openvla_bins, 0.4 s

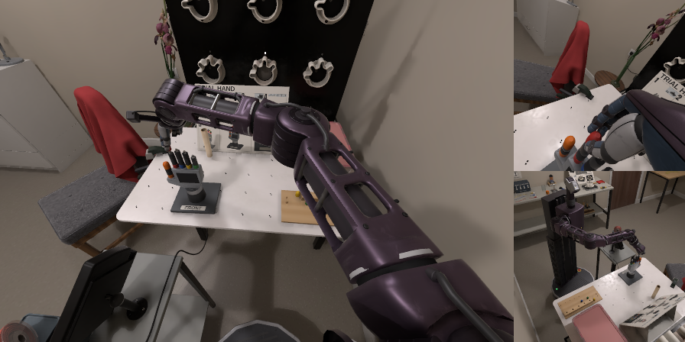R -262 -77 558, -26 75 61, -38 -66 64, 10, tips 12 27 105, 20 48 106, 6 51 105, -8 35 49, -18 34 45. Base. Head -14 46. Camera 612, 0 -70 -72

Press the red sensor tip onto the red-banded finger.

128 128 129 128 128 128 0 129 129 128 128 128 128 128 128 128 127 129 127 128 129 127 128 128 128 128 128
